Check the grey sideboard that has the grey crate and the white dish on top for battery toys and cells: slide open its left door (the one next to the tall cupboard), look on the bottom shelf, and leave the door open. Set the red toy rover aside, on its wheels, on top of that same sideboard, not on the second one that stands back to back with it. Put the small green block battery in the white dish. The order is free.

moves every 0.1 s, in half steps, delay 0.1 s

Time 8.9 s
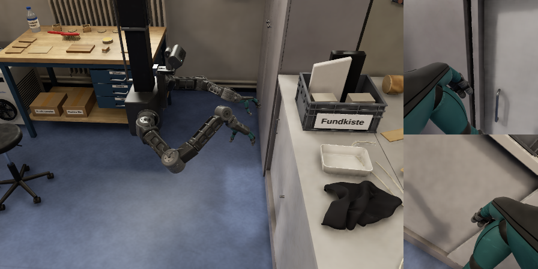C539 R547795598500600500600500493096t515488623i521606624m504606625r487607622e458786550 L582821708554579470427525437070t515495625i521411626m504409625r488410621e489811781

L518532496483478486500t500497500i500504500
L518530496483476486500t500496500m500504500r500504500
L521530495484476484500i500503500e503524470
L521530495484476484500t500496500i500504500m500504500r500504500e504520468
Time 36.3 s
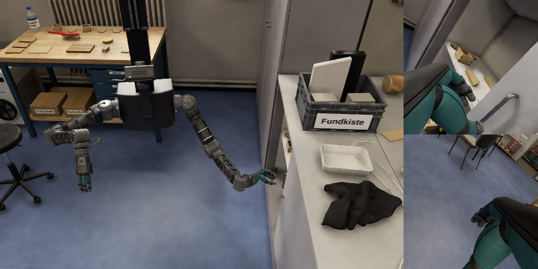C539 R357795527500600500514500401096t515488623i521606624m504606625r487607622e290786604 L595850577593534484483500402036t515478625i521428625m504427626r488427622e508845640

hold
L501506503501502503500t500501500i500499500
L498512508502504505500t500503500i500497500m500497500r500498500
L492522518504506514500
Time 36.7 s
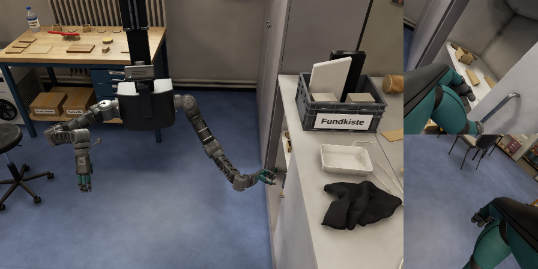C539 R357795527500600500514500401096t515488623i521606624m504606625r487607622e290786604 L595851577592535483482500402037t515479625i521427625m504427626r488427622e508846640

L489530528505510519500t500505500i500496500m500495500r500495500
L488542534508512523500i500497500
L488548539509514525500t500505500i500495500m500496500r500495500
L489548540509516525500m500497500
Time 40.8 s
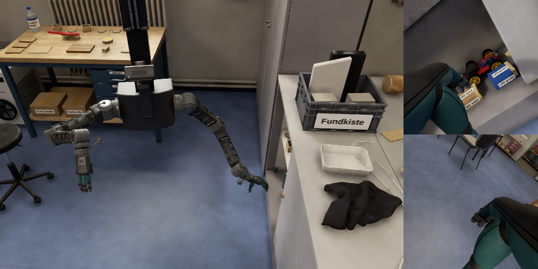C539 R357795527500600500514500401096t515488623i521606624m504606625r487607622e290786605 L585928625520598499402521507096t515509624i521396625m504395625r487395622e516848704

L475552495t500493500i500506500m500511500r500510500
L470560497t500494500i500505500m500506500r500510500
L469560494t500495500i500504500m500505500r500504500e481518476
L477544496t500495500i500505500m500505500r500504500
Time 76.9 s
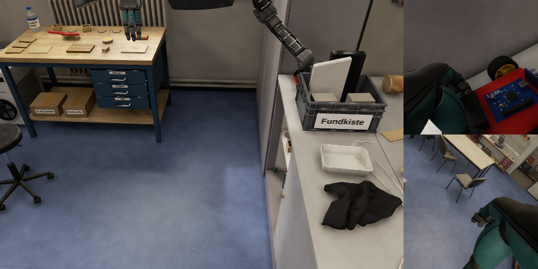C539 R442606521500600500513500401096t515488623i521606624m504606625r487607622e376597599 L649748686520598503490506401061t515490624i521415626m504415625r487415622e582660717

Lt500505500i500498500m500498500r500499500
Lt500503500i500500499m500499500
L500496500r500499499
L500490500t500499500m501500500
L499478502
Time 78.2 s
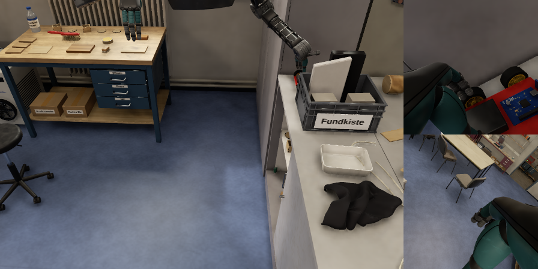C539 R442606521500600500513500401096t515488623i521606624m504606625r487607622e376598599 L641735685520598503490505401065t515494624i521414625m504413625r487413621e578655724

L435500498
L437500497
L446500495
L458502493
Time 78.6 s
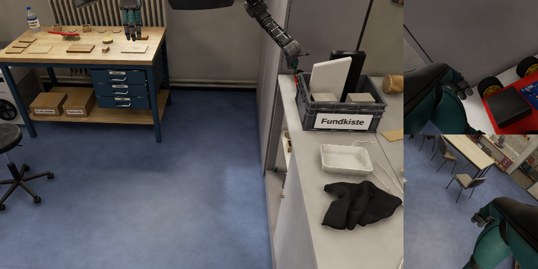C539 R442606521500600500513500401096t515488623i521606624m504606625r487607622e376598599 L627735685520598503490506401065t515494624i521414625m504413625r487413621e569655727

L472500496
L485500498
hold
hold
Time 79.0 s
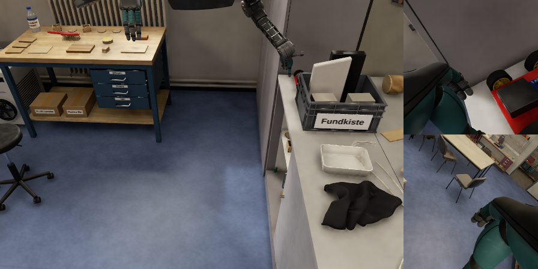C539 R442606521500600500513500401096t515488623i521606624m504606625r487607622e376598599 L621735684520598503490506401065t515494624i521414625m504413625r487413621e565655728

hold
B499496500
B496484500
R498500499 B493469500
B491455500
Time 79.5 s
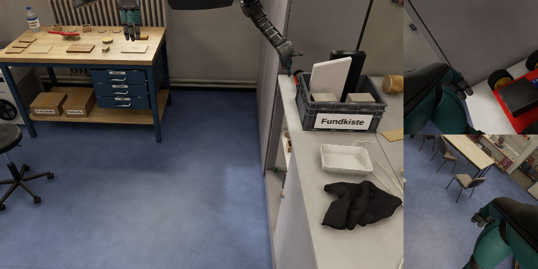C539 R440606521500600500513500401096t515488623i521606624m504606625r487607622e374598599 L619735684520598503490506401065t515494624i521414625m504413625r487413621e563655728

B489447500
B489447500
B490454500
B493466500
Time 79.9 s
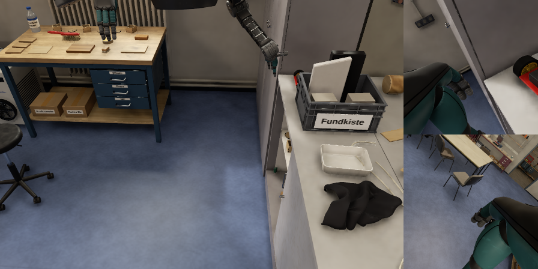C539 R418606523500600500513500401096t515488623i521606624m504606625r487607622e353598601 L597735686520598503490506401065t515494624i521414625m504413625r487413621e542655730

B497483500
hold
hold
hold
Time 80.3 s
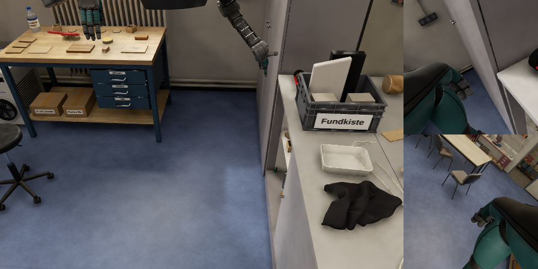C539 R409606523500600500513500401096t515488623i521606624m504606625r487607622e343598601 L588735686520598503490506401065t515494624i521414625m504413625r487413621e533655730

hold
hold
hold
R500502500 L500502500
R500508500e500508500 L500508500e500508500
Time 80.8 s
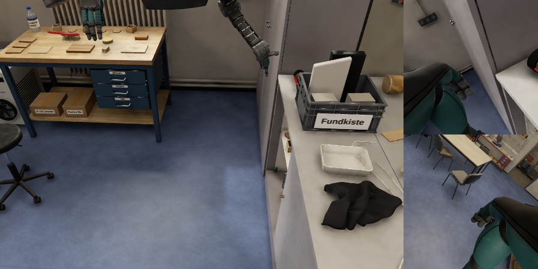C539 R409606523500600500513500401096t515488623i521606624m504606625r487607622e344598601 L588735686520598503490506401065t515494624i521414625m504413625r487413621e533655730

R500514500e500514500 L500514500e500514500
R500520500e500522500 L500520500e500522500
R500526500e500528500 L500526500e500528500
R500534500e500536500 L500534500e500536500
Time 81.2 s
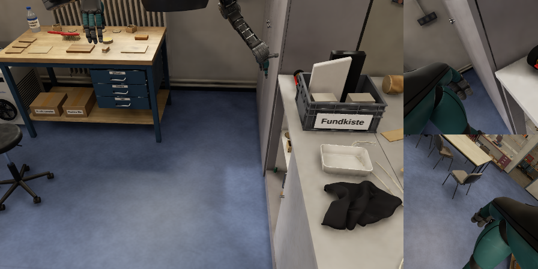C539 R409610523500600500513500401096t515488623i521606624m504606625r487607622e344600601 L588739686520598503490506401065t515494624i521414625m504413625r487413621e533658730

R500540500e500540500 L500540500e500540500
R500546500e499542502 L500544500e500542500
R500552500e499546502 L500550500e499544497
R500550500e499546502 L500552500e499544497
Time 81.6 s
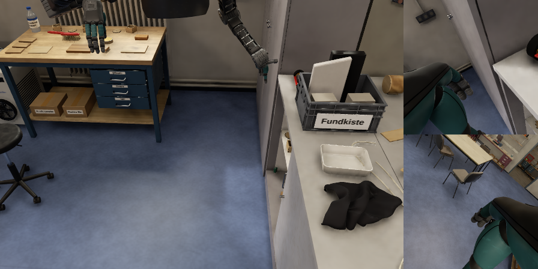C539 R409619523500600500513500401096t515488623i521606624m504606625r487607622e344608601 L588748686520598503490506401065t515494624i521414625m504413625r487413621e533666730

R500544500e499542502 L500546500e501542498
R500540500e500540500 L500540500e500540500
R500540500e500540500 L500538500e500540500
R500540500e500540500 L500540500e500542500
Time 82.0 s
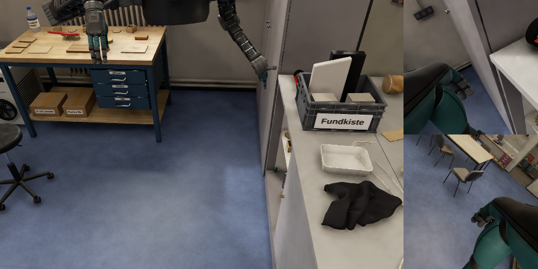C539 R409628523500600500513500401096t515488623i521606624m504606625r487607622e344618602 L588757687520598503490506401065t515494624i521414625m504413625r487413621e533675730

R500542500e500542500 L500542500e500542500
R500540500e500542500 L500540500e500542500
R500542500e500542500 L500540500e500542500
R500544500e500542500 L500544500e500544500
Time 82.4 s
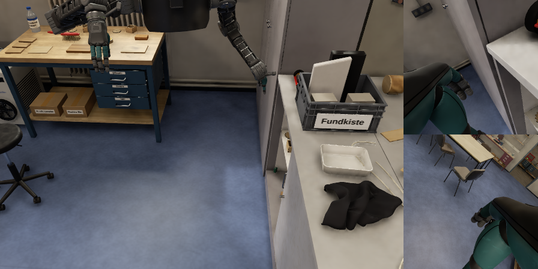C539 R409637523500600500513500401096t515488623i521606624m504606625r487607622e344626602 L588766686520598503490506401065t515494624i521414625m504413625r487413621e533684730

R500544500e500544500 L500544500e500544500
R500544500e500544500 L500544500e500544500
R500542500e500544500 L500542500e500542500
R500540500e500542500 L500540500e500542500
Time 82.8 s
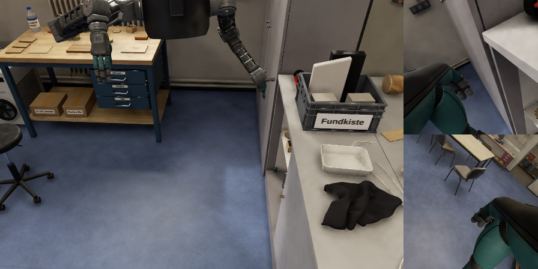C539 R409647523500600500513500401096t515488623i521606624m504606625r487607622e344635602 L588776687520598503490506401065t515494624i521414625m504413625r487413621e533693730

R500542500e500542500 L500544500e500542500
R500544500e500542500 L500544500e500544500
R500544500e500544500 L500542500e500544500
R500544500e500544500 L500542500e500544500
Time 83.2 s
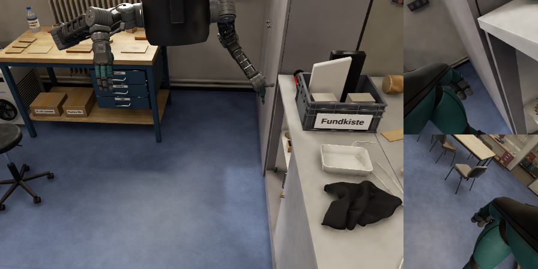C539 R409656523500600500513500401096t515488623i521606624m504606625r487607622e344644602 L588785687520598503490506401065t515494624i521414625m504413625r487413621e533702730

R500542500e500544500 L500544500e500544500
R500546500e500544500 L500546500e500544500
R500544500e500544500 L500544500e500544500
R500546500e500544500 L500544500e500544500
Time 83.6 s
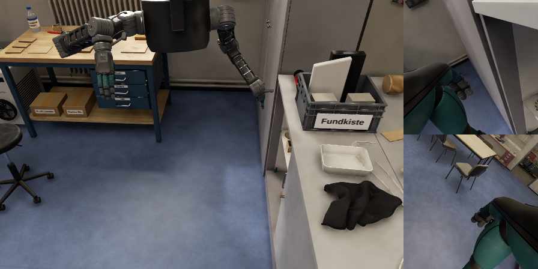C539 R409665523500600500513500401096t515488623i521606624m504606625r487607622e344654602 L588794687520598503490506401065t515494624i521414625m504413625r487413621e533711730

R500542500e500544500 L500542500e500544500
R500542500e500544500 L500544500e500544500
R500544500e500544500 L500544500e500544500
R500544500e500544500 L500544500e500544500
